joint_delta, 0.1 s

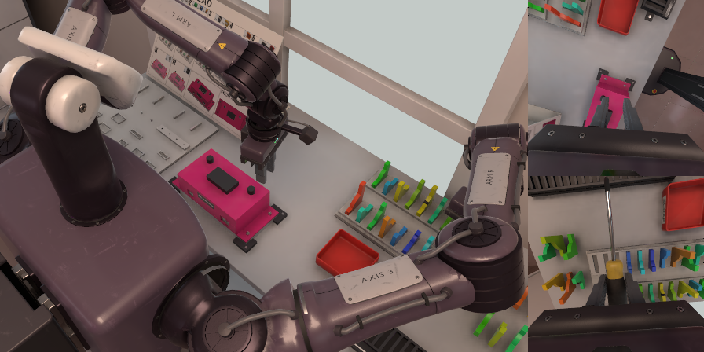R joints 106 35 -123 64 -73 22 118, 603 -323 148, 0 0 -100, -1 100 0, 30. L joints 122 22 -113 112 -69 23 -76, 420 53 221, 1 0 -100, -96 -26 -1, 24. Torso joints 820. Base. Camera -74 -414 1038, 46 44 -77, 69 -73 0

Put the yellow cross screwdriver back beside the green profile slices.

R500499500498500501499470 L500500500499500500499500 B500447499
